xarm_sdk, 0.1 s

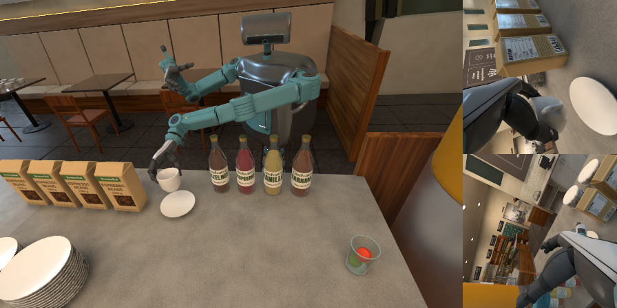R 476 -33 450, -34 92 17, 82 38 -43, 96, tips 15 -12 123, 21 106 124, 4 106 125. L 690 110 141, 18 77 -61, -97 23 0, 70, tips 15 -5 125, 21 -88 126, 4 -92 125. Camera 826 798 685, -43 -69 -58, -80 59 -9
right.set_servo_cartesian([476.1, -32.8, 449.6, -68.0, -62.6, 0.7])
right.set_gripper_position(850)
right.move_thumb(15.0, -11.9, 123.1)
right.move_index(21.2, 105.6, 124.3)
right.move_middle(4.0, 106.1, 125.3)
left.set_servo_cartesian([689.7, 109.9, 140.9, -179.9, 52.5, -103.1])
left.set_gripper_position(621)
left.move_thumb(15.2, -5.0, 124.9)
left.move_index(20.5, -88.3, 125.9)
left.move_middle(3.9, -92.1, 125.4)

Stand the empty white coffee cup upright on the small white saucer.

right.set_servo_cartesian([475.7, -32.7, 449.9, -68.0, -62.6, 0.7])
left.set_servo_cartesian([691.4, 119.0, 96.1, -180.0, 53.2, -103.7])
left.set_gripper_position(493)
left.move_thumb(16.7, -44.9, 117.9)
left.move_index(18.9, -63.5, 123.8)
left.move_middle(5.3, -76.0, 123.5)
